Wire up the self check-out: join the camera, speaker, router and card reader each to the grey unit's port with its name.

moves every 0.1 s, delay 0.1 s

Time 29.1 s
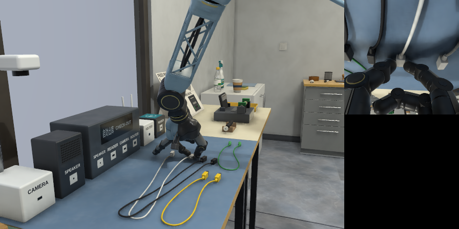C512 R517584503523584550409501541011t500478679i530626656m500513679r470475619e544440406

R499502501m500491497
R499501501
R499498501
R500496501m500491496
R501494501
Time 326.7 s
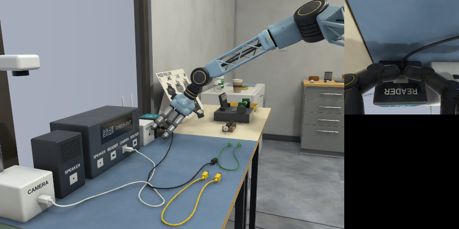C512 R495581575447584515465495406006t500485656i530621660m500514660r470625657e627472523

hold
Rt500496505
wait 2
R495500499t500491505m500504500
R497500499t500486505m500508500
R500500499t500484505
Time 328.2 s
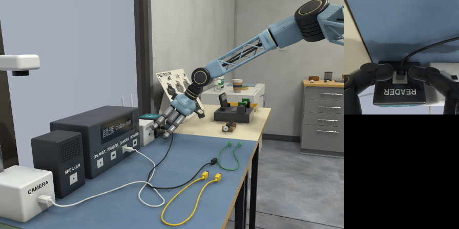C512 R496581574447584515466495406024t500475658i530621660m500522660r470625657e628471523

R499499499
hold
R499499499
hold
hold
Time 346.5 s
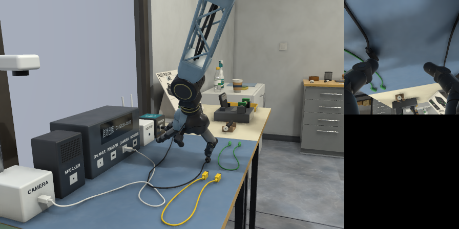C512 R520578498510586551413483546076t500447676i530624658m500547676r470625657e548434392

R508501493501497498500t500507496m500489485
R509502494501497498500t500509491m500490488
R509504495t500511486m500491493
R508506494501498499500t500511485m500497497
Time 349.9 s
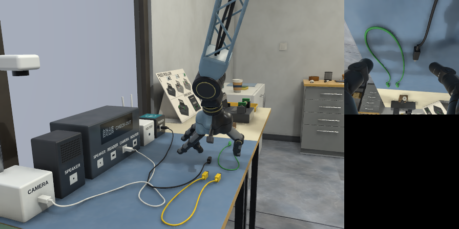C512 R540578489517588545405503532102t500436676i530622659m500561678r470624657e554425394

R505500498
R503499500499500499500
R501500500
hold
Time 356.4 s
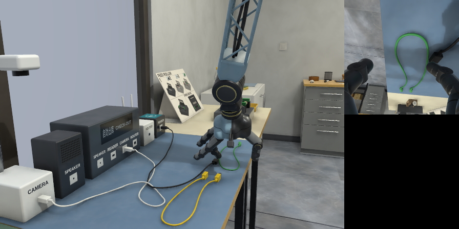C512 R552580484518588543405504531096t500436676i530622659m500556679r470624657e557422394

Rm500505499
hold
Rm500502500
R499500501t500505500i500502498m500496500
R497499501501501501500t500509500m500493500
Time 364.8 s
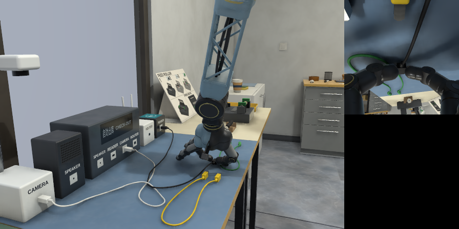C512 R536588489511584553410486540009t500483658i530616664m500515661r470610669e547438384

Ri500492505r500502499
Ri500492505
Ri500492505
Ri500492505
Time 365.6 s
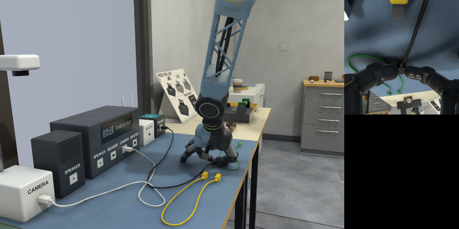C512 R536588489510584553410485540009t500483659i530602673m500515661r470608670e547438384

R501499500
R500497501
R500494501
R499493501
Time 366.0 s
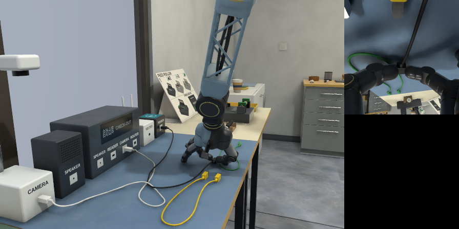C512 R536586489511584553410486540009t500483659i530597675m500515661r470608670e548437384

R498491501
R498491501
R498491501
R499493500
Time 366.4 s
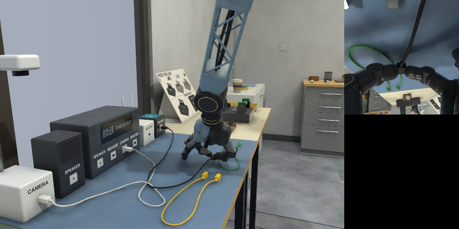C512 R535583489511584553410486540009t500483659i530595676m500515661r470608670e549434383

R499494500
hold
R499498501
hold
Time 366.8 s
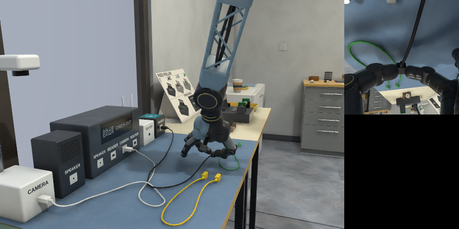C512 R535581489511584553410486540009t500483659i530595676m500515661r470608670e550433383

R500500500
hold
hold
hold
Ri500515492r500506496
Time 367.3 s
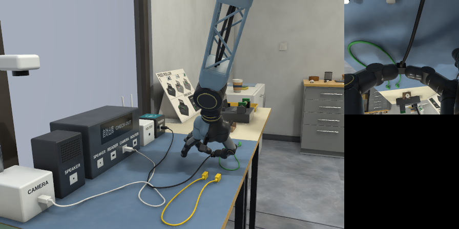C512 R535581489511584553410486540009t500483659i530595676m500515661r470608670e550434383

hold
Ri500515491r500506496
Ri500514490r500506496
Ri500514489r500505496
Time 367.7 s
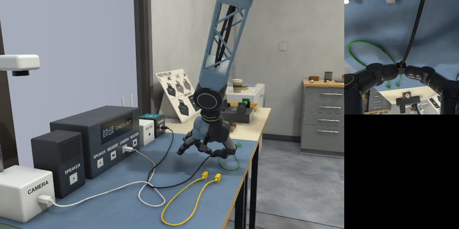C512 R535581489511584553410486540009t500483659i530612666m500515661r470614666e550434383

Ri500512491r500505496
Ri500508494r500505495
Ri500505496
hold
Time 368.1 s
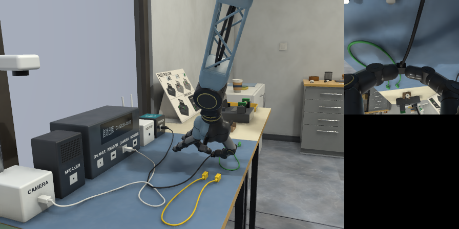C512 R535581489511584553410486540009t500483659i530625657m500515661r470616664e550434383

hold
R496498500500499500500
R491495501500497500500
R486492501500495500500
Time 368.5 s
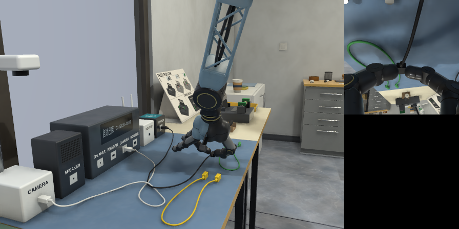C512 R533581489510584554409486539009t500483659i530624658m500515661r470615665e550433383

R482489501500493500500
R479488501500491500500
R479488500500490499500
R480490500500490499500
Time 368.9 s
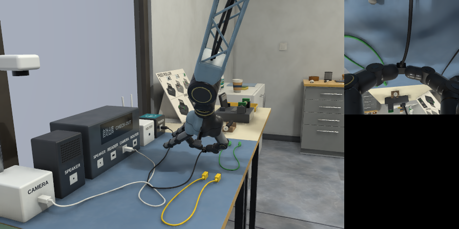C512 R525576490505584554405487528009t500483659i530624658m500515661r470615665e552430384

R479490500500490500500
R480492500500489500500
R482495500500488500500
R484497499500487500500
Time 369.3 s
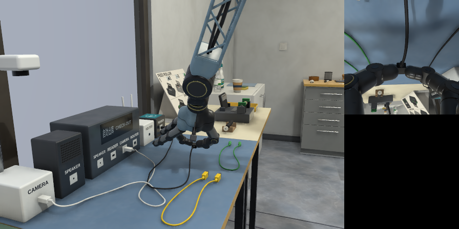C512 R517573489497584554402488513009t500483659i530624658m500515661r470615665e554427386

R484496499500487500500
R485496498500487500500
R485497497500486500500
R486498496500485500500
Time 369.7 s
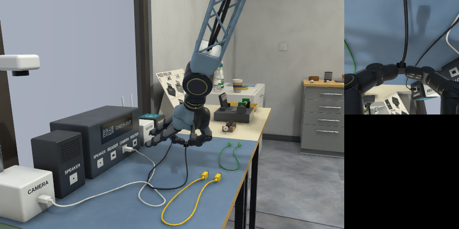C512 R510572488487584553401488494009t500483659i530624658m500515661r470615665e556424389

R487497497500485500500
R487497496500485500500
R487498496500485500500
R486498496500484500500
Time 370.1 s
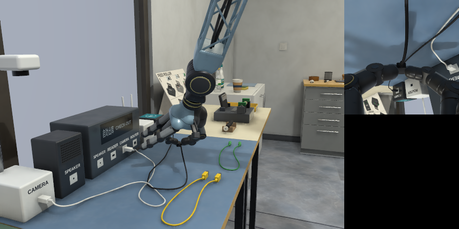C512 R505571487477584550404489474009t500483659i530624658m500515661r470615665e558420394

R486499496499484499500
R486499496499485499500
R486499496500485500500
R485499495500485500500
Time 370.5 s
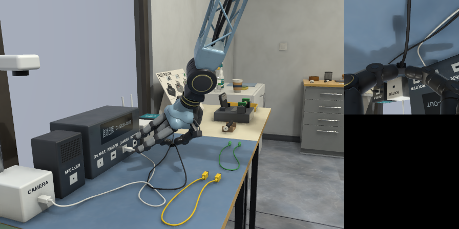C512 R499570485468584543412490453009t500483659i530624658m500515661r470615665e560417402

R485501495499485500500
R484501495499484500500
R484502494499484500500
R483502492500483500500
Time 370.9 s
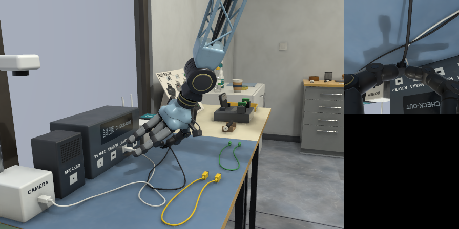C512 R492571482460584535424491435009t500483659i530624658m500515661r470615665e562415412

R483503493500483500500
R483504493499484499500
R482505493499484499500
R482506494499485500500
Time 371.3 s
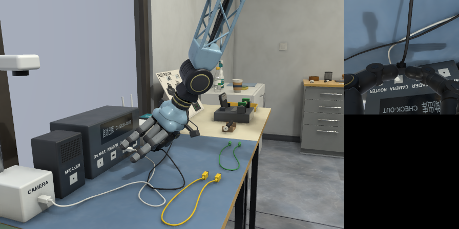C512 R485572479454585526441492420009t500483659i530624658m500515661r470615665e564415423

R482507494499486500500
R482506497499487500500
R482506499500488500500
R481506502500490500500
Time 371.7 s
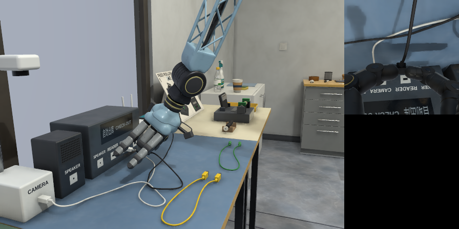C512 R478575477451585517455492411009t500483659i530624658m500515661r470615665e565417433

R480507504499491500500
R481507508499493500500
R483507510499494500500
R485506507
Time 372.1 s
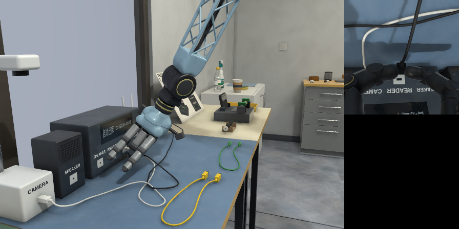C512 R470578479450586512465493406009t500483659i530624658m500515661r470615665e566422448

R490504507500498501500
R495502503
R498500501500499500500
hold
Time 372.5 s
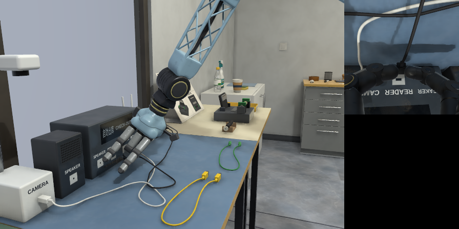C512 R466579481449586510469492405009t500483659i530624658m500515661r470615665e568427458

hold
hold
hold
hold
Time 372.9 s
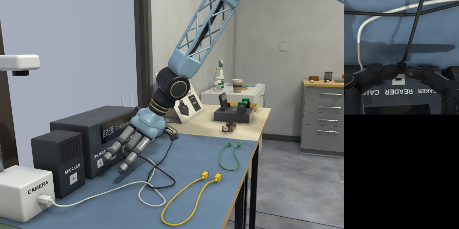C512 R466579481449586510469492405009t500483659i530624658m500515661r470615665e568427459

hold
R499500500
R497500501
R494501503500499500500
R491500504
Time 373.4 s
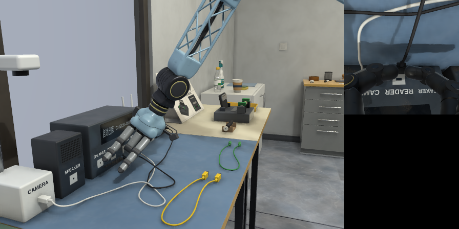C512 R466579481449586510469492405009t500483659i530624658m500515661r470615665e568428460

R490500506499498500500
R489499505
R490500506
R490499504500499500500
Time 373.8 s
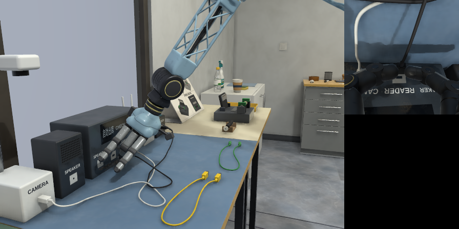C512 R462579483449586508471492405009t500483659i530624658m500515661r470615665e571432469

R492499503
R495500503500499501500
R497500501
hold
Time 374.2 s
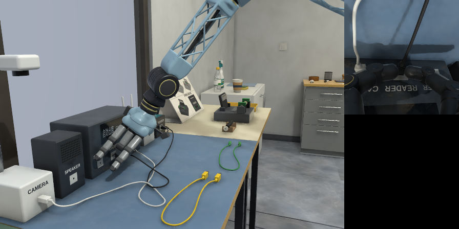C512 R459579485449586508472492404009t500483659i530624658m500515661r470615665e572435472

hold
hold
hold
hold
R499500500
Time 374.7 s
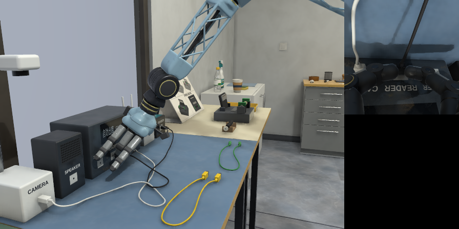C512 R459579485449586508472492404009t500483659i530624658m500515661r470615665e572435472

R498500500
R497500501
hold
R497500501
R496500501
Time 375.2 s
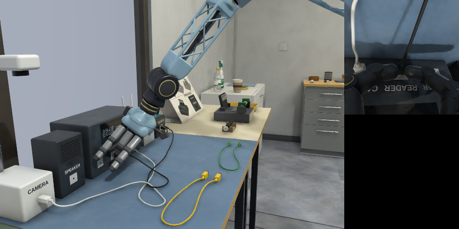C512 R458579485449586508472492404009t500483659i530624658m500515661r470615665e572435473

hold
hold
R497500501
hold
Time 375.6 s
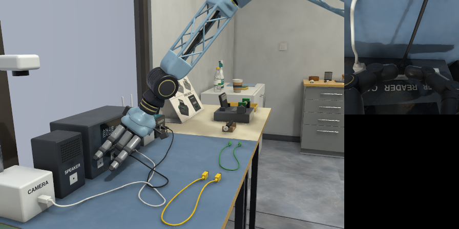C512 R458579485449586508472492404009t500483659i530624658m500515661r470615665e572435473

hold
hold
R497501501
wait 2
R497501501
hold
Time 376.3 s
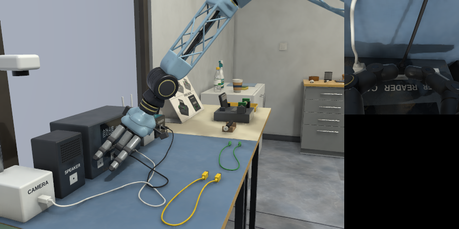C512 R458579485449586508472492404009t500483659i530624658m500515661r470615665e571435473

hold
R495501502
R493500503
hold
hold
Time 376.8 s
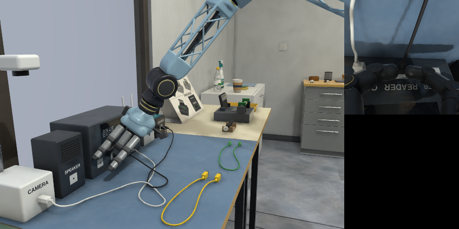C512 R457579485449586508472492404009t500483659i530624658m500515661r470615665e572436474

hold
hold
R495502502500498500500
R493502502500497500500
hold
